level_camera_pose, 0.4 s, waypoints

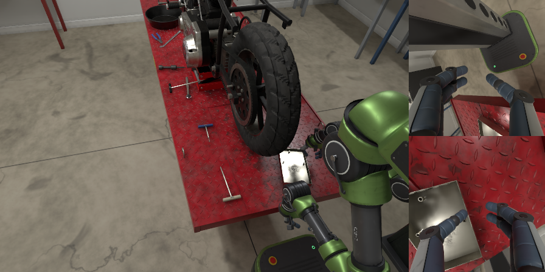R 587 1122 850, 19 98 7, 96 -17 -21, 33, tips 0 -26 145, 12 24 146, -12 24 147. L 428 1063 444, 60 77 -21, -73 64 25, 33, tips 0 25 145, 12 -24 147, -12 -25 147. Base. Camera 1906, 2 76 65, 100 -2 0
R647781463519598507596483479033t500500500i500500500m500500500 L607766361560577479427564525033t500500500i500500500m500500500 B500500500

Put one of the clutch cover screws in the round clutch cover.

R622781474500600500594500466033m500499500 L607766361560577479428564525033
